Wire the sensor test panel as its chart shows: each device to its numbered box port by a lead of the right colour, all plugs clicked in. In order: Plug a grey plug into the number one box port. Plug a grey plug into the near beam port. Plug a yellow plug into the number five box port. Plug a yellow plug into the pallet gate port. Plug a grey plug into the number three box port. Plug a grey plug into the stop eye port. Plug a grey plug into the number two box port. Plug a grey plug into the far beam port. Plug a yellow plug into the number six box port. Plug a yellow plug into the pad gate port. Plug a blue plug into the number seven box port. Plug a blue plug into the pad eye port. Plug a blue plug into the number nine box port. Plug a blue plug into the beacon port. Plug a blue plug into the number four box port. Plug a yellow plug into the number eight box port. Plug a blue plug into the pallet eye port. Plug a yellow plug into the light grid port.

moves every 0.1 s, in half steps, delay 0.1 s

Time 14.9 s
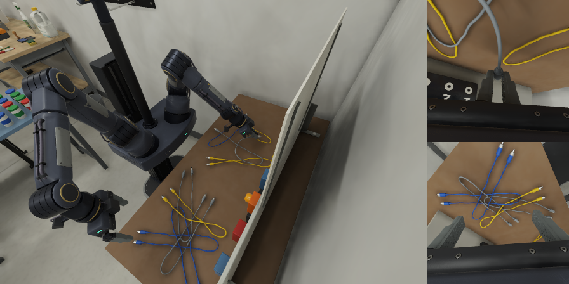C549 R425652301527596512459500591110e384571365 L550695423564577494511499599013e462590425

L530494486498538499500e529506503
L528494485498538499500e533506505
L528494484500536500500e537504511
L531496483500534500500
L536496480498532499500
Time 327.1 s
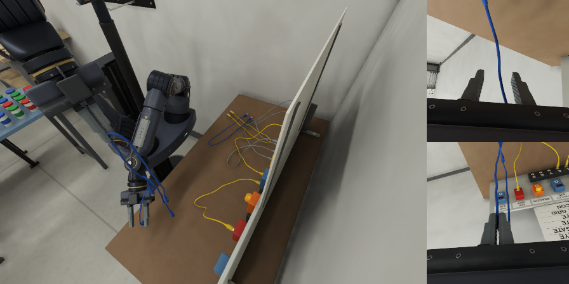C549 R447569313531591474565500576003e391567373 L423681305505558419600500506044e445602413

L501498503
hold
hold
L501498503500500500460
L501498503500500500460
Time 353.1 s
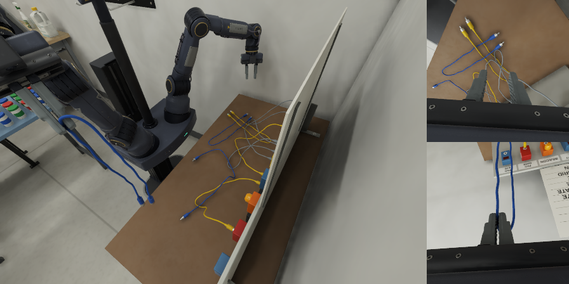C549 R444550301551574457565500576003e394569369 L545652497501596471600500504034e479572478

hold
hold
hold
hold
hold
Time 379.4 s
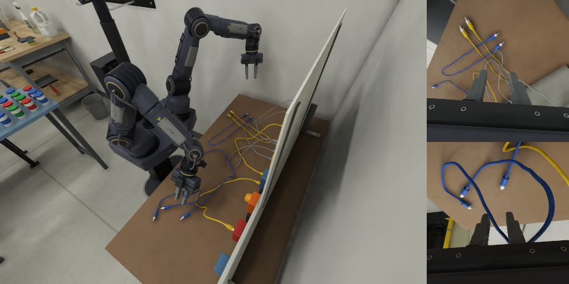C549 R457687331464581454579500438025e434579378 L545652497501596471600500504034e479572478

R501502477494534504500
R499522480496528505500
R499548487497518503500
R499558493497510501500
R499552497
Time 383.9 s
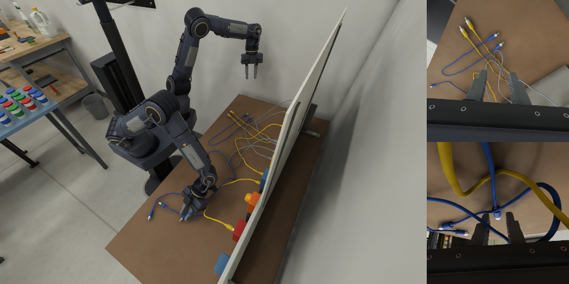C549 R457710325450576459563500422025e454599373 L545652497501596471600500504034e479572479

R497506501500498500497
R498502499500498500490
R498502499500500500490
R498502499500500500491
R498500499501500498492
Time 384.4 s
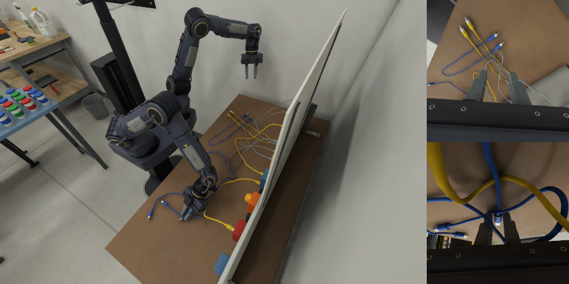C549 R457711325450576459564500423013e455599373 L545652497501596471600500504034e479572479

R498500499501500498493
R496500498500500500493
R496500500500500500494
hold
hold
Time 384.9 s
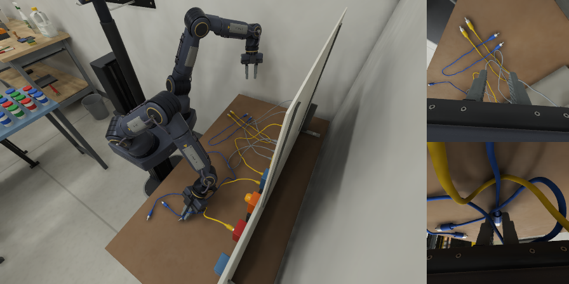C549 R457711325450576459564500423013e454599373 L545652497501596471600500504034e479572479

R498500499
hold
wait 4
R498500499500500500512
hold
hold
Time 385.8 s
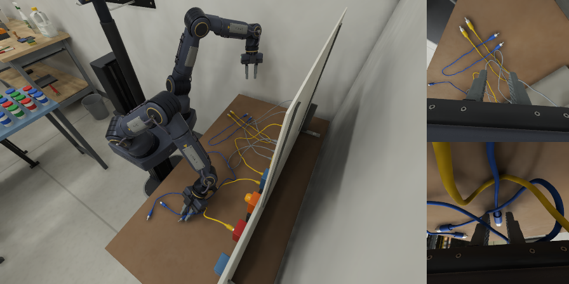C549 R457711325450576459564500423025e454599373 L545652497501596471600500504034e479572479

hold
R497494501
R497482501
R498468499
R498454499
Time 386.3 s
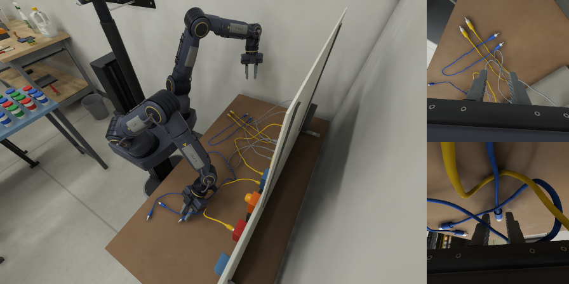C549 R457708325450576459564500423025e453596373 L545652497501596471600500504034e479572479

R496454498
R498464499
R498476499
R498488499
hold
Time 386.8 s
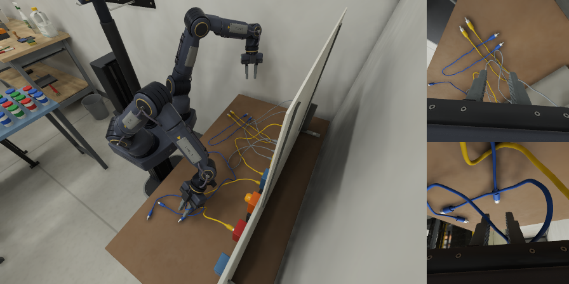C549 R457699325450576459564500423025e448591374 L545652497501596471600500504034e479572479

hold
R497500501
hold
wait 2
R496500514501498498500
R497500529502496496500
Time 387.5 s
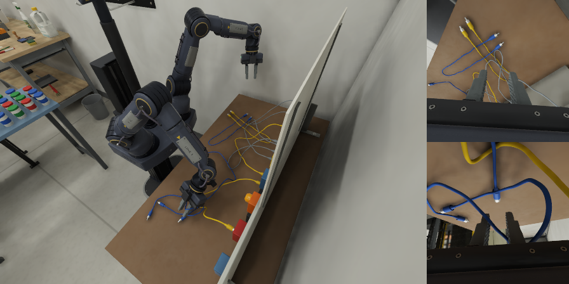C549 R457700325450576459564500423025e448591375 L545652497501596471600500504034e479572479

R497500549505492493500
R497502564508490492500
R494502582508486490500
R493504590511486489500e472470525
R493506584515488485500
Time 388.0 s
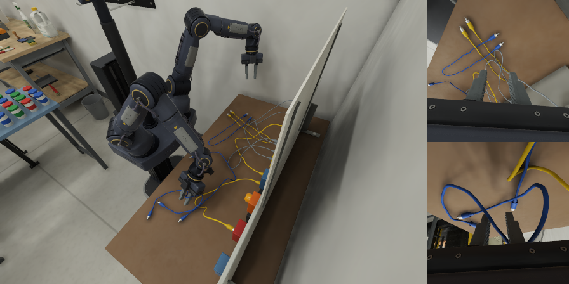C549 R457700345461583459572500431025e442584382 L545653497501596471600500504034e479572478

R495510565518490484500
R497514549520492482500
R500514532522496483500
R499512523522496483500
R499512523520496482500
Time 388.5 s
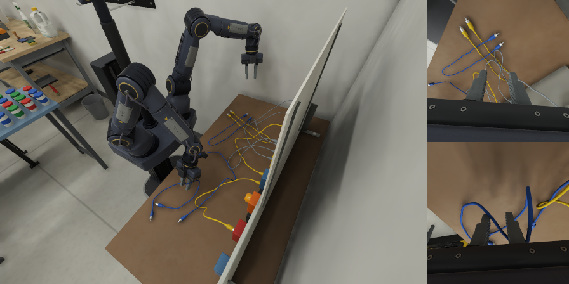C549 R456703357476593472576500435025e434579379 L545652497501596471600500504034e479572478

R498512525520498484500
R497512527520496484500
R498512525520496482500
R498512525522496483500
R498512525521496485500
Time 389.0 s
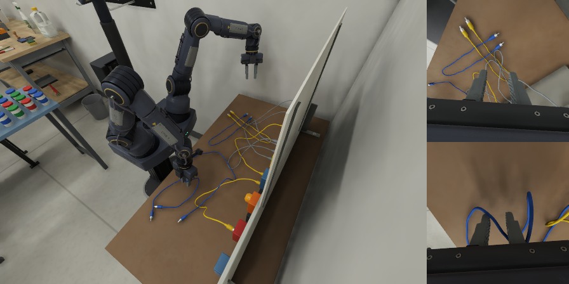C549 R457707365494599492579500439025e428578371 L545652497501596471600500504034e479572478

R498506525520496484500
R498482516516498487500
R497458507513500490500
R495442502509500493500
R496436500509500495500
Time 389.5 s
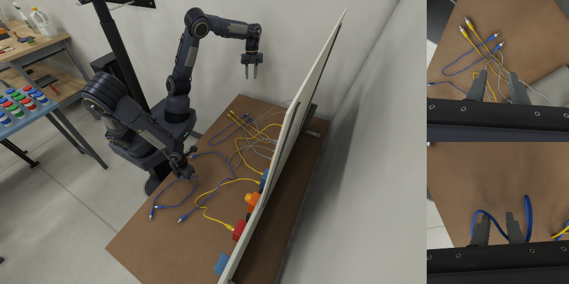C549 R456702368504600505580499440025e413575364 L545652497501596471600500504034e479572478

R496438498508500497500
R497444497506500496500
R496456498506500496500
R498468499
R498484499
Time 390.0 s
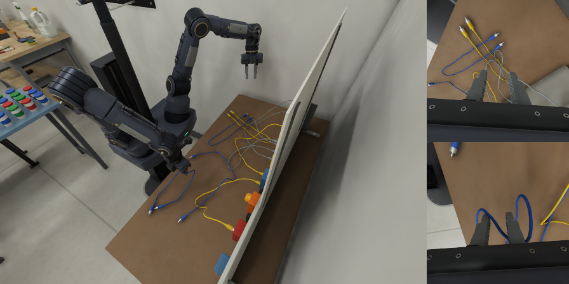C549 R456688368508599511580500440025e398571365 L545652497501596471600500504034e479572478

R498494499
hold
hold
hold
hold
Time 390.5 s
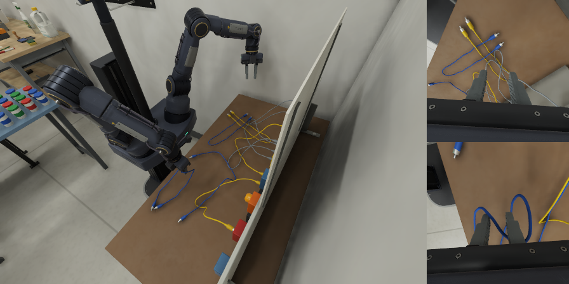C549 R456686368508599511580500440025e398571365 L545652497501596471600500504034e479572478

R511502511503500499500
R523506523503502497500
R536510534506504496500
R545510543507506494500
R550512547508506492500e545512491
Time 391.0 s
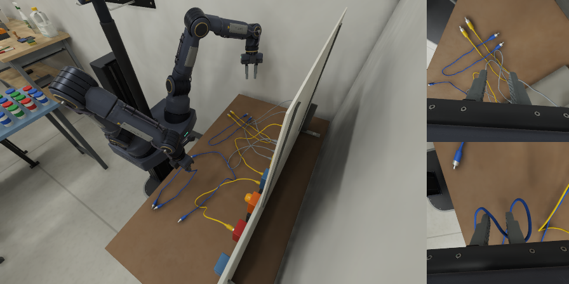C549 R464688375511598514578500438025e405572365 L545652497501596471600500504034e479572478

R552512547508506492500
R551512545508506492500
R545510543507504494500
R534508533506504496500
R525506523504504495500
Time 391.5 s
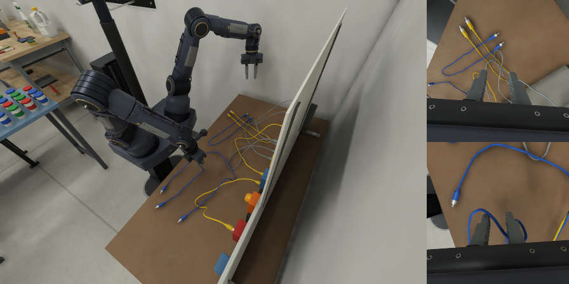C549 R476692385517597520576500434025e417575364 L545652497501596471600500504034e479572478

R512502512
hold
hold
hold
hold
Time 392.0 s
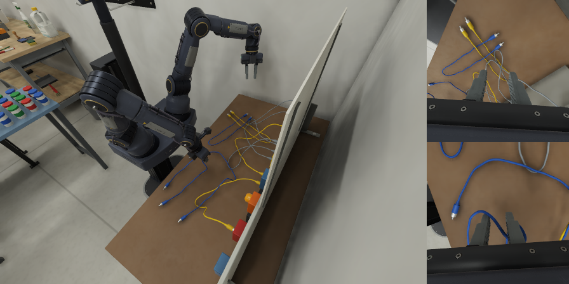C549 R479692388518596520575500433025e419576365 L545652497501596471600500504034e479572478

R496500500500494500520
R494502500499488502500
R494502498497482503500
R494502498494476504500
R492504499494470504500
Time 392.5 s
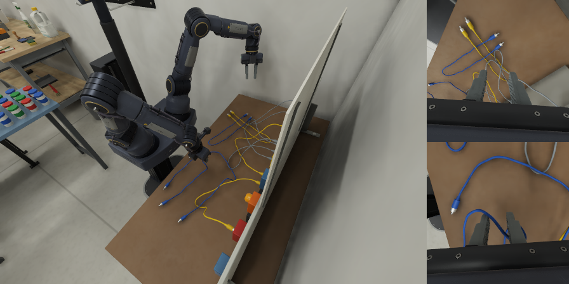C549 R478693387513597520584500446045e420577364 L545652497501596471600500504034e479572478

R490504498494466504500
R492504494492466503500
R491504496492466503500
R491506496493464501500
R492506494493466501500
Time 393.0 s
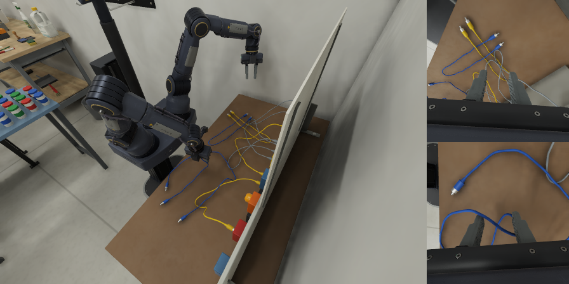C549 R476695386504599516597500477045e423578363 L545652497501596471600500504034e479572478

R492504494493466501500
R493504497491466501500
R493504497491464501500e509506495
R493504497491464501500
R494506493492466499500
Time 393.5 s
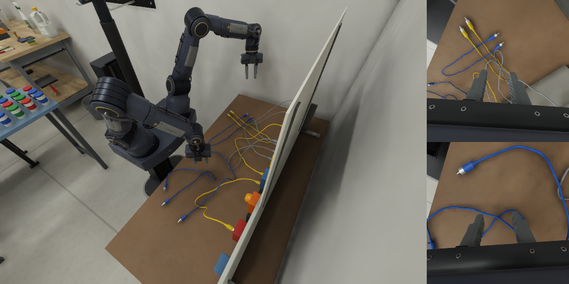C549 R474696385499600509600500507045e425580362 L545652497501596471600500504034e479572478

R493504495492466499500
R493504497492466499500
R493504497493466497500
R493504495493466497500
R494504493493466497500
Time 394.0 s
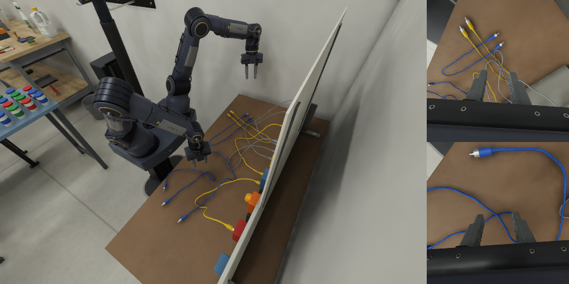C549 R473698384499600501591500542045e426580363 L545652497501596471600500504034e479572478

R495504496493466495500
R495504496493466495500
R495504496493470495500
R495502496495476496500
R496502498497482497500
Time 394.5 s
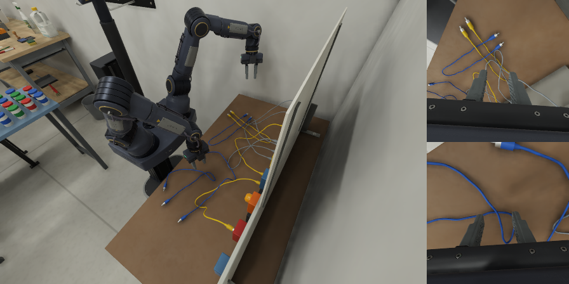C549 R472699383504600496576500565045e426579364 L545652497501596471600500504034e479572478

R498500499497486497500
R498500499498492499500
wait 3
R498498499500500500480
hold
hold
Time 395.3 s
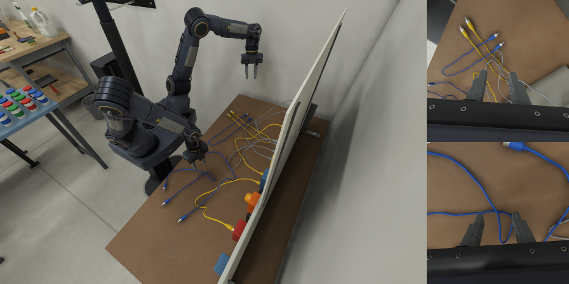C549 R472699382505600495572500569045e426579364 L545652497501596471600500504034e479572478

hold
R496500500
hold
R498488499
R498470499
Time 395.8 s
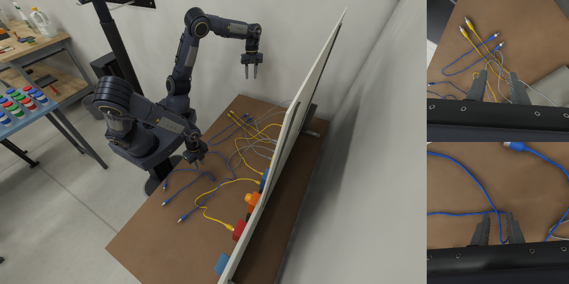C549 R472698382505600495572500569025e425579364 L545652497501596471600500504034e479572478

R496450498500502500500
R496430494498506499500
R496438483495514496500
R493466469492524492500
R490488457490532494500
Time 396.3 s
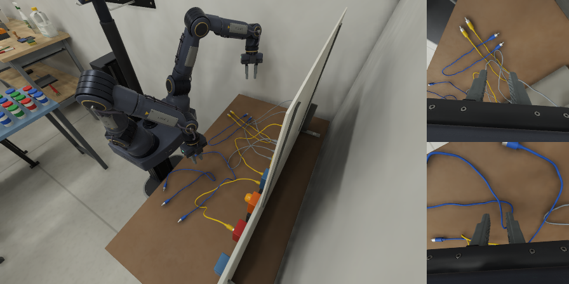C549 R472685380506599492578500563025e413573365 L545652497501596471600500504034e479572478

R491498455490536494500e487496501
R491502455490534494500
R487502453487534495500
R486500455487536495500
R488498456487536495500
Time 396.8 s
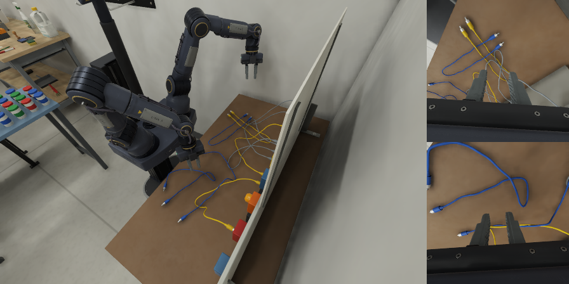C549 R469685366507597478595500530025e410572367 L545652497501596471600500504034e479572478

R489498454486534496500
R486500455486534498500
R486500455487534499500
R486500455487534499500
R483500456487534501500
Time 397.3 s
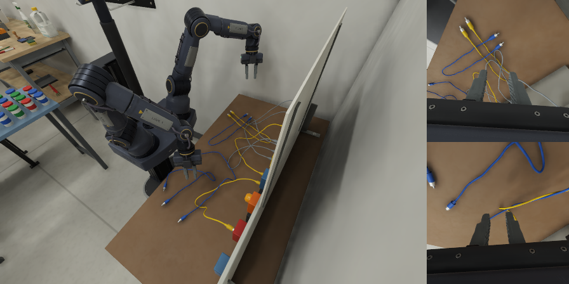C549 R466685355500594466600500501025e413572368 L545652497501596471600500504034e479572478

R483500456487534501500
R485500457487534501500
R483500456486536503500
R483498456488534504500
R483498458488534504500
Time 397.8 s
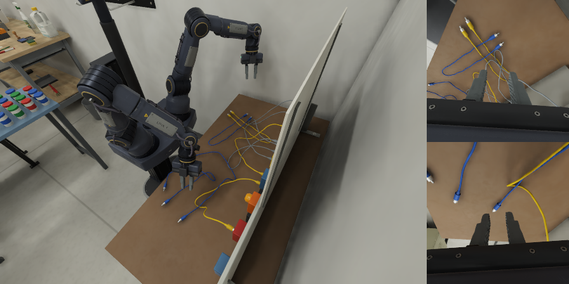C549 R462685343485589457595500468025e419574369 L545652497501596471600500504034e479572478

R483500458487534505500
R485500459489534506500
R483500458489534506500
R482500460488534508500
R483504463490534509500
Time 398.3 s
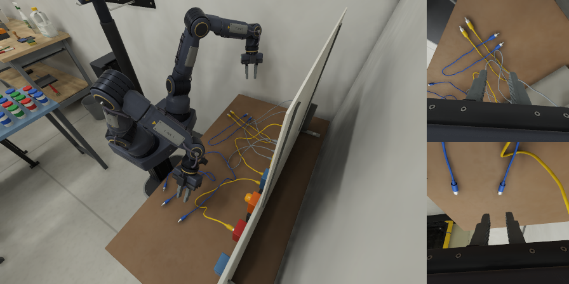C549 R458685331466583456579500439025e427579367 L545652497501596471600500504034e479572478

R483510463490534509500
R487528469492526508500
R491554481496516505500e544542477
R493562491
R497552497
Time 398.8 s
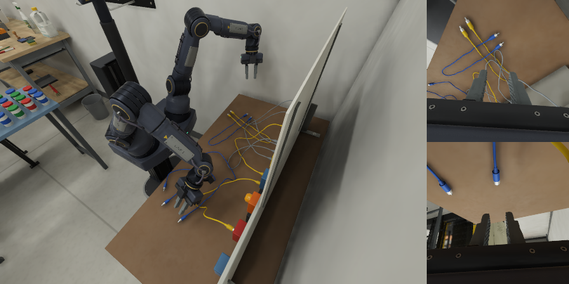C549 R455694323450577461562500422025e439588363 L545652497501596471600500504034e479572479

R498530499
R497514501
hold
hold
R500498500
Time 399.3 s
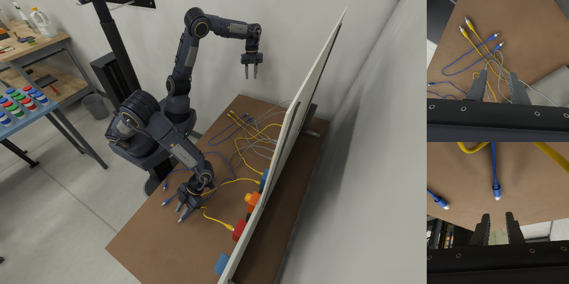C549 R455700323450577460562500422025e441591362 L545652497501596471600500504034e479572479

R500508500500502500500
R502524501
R500538500
R500542500
R500536500
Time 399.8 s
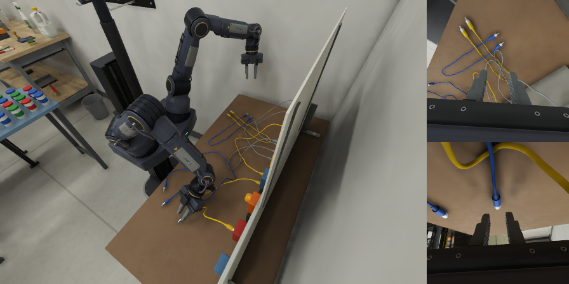C549 R455707323450577461561500421025e446596362 L545652497501596471600500504034e479572479

R500526500
R497516501
R497508501
R498504499
hold
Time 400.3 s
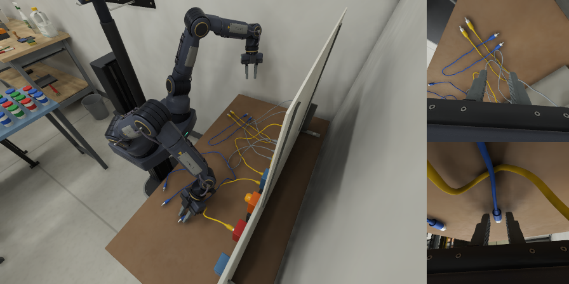C549 R455712323450577461562500421025e448599361 L545652497501596471600500504034e479572479

hold
R497498501499500502475
hold
hold
hold
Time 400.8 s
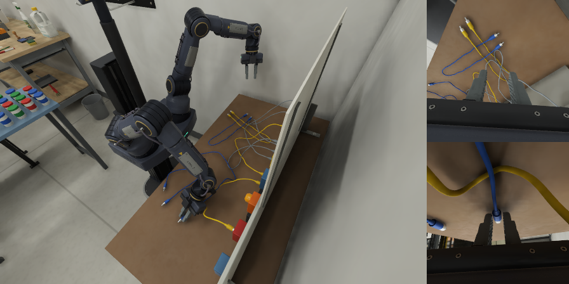C549 R455712323449576460562500421013e449599361 L545652497501596471600500504034e479572479

hold
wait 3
R497480501
R497458501
R498430499
R500412500500498500500e451448508
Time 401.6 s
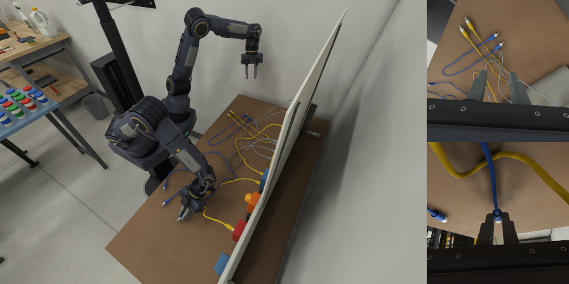C549 R455703323449577460562500421013e444593363 L545652497501596471600500504034e479572479

R506400502500494500500e445446512
R513406505500486500500e451452519
R526438511500476500500e472470521
R537472515499468502500e492486518
R541490517497464501500
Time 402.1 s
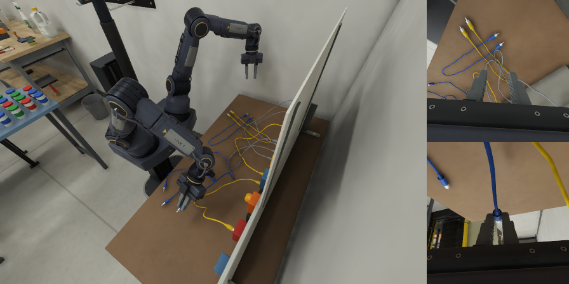C549 R461684325457577452574500433013e434582367 L545652497501596471600500504034e479572479

R543494516498462499500
R541494517501462498500
R542494518501462498500
R541494517500464500500
R542494518500464500500
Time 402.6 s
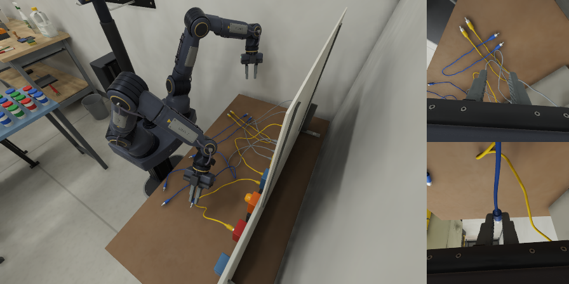C549 R473682330477576440593500464013e433580371 L545652497501596471600500504034e479572478

R544496518500462500500
R542498519500462500500
R542500519500462500500
R542502519501464498500
R542508519501464498500
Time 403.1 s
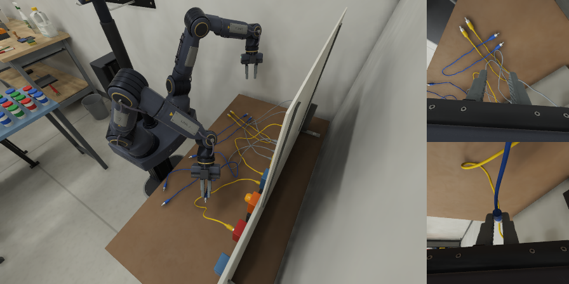C549 R486682335500577436600500499013e433580374 L545652497501596471600500504034e479572478

R541510521500462500500
R543510522500462500500
R541510521501464498500
R541510521500462500500
R541510521500462500500
